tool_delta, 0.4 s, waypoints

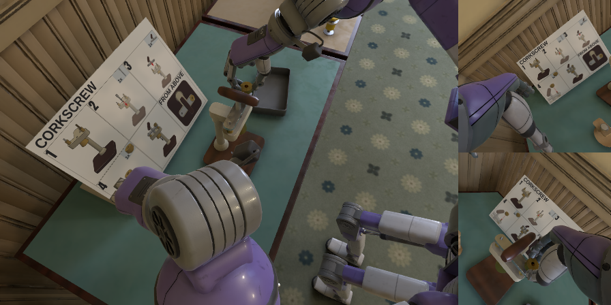R 26 455 411, 0 100 0, -99 0 13, 19, tips 15 30 124, 24 65 125, 7 64 125, -10 42 57. L -110 405 123, 0 100 0, 88 0 -48, 96, tips 15 12 123, 21 -106 124, 4 -106 125, -13 -107 122. Camera 702, -3 88 47, 100 3 0

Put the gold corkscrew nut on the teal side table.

R497489476500500503485t502519494i498490497m500490496r499501499 L500500500
